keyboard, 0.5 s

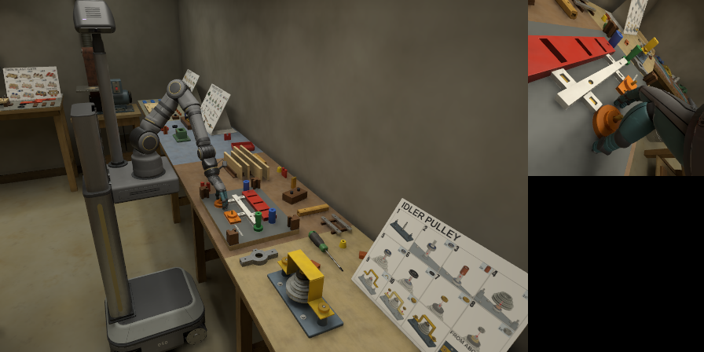R -166 729 1305, 2 100 1, 48 0 -88, 74, tips 13 -3 104, 18 80 106, 4 87 105. Base. Camera 765, 1 42 91, 100 -2 0

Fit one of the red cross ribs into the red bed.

> r46 x2 middle 0 -5 0
